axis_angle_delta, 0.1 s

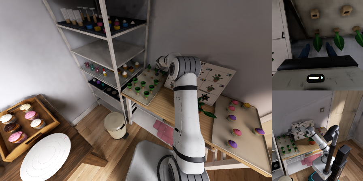R 813 181 97, 62 -16 -77, 24 97 0, 56. Base. Camera -1 177 641, 64 23 -74, 34 -94 0

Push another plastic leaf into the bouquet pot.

position: 0.2 -0.2 -0.3; rotation: -0.21 -0.65 0.73 0.3
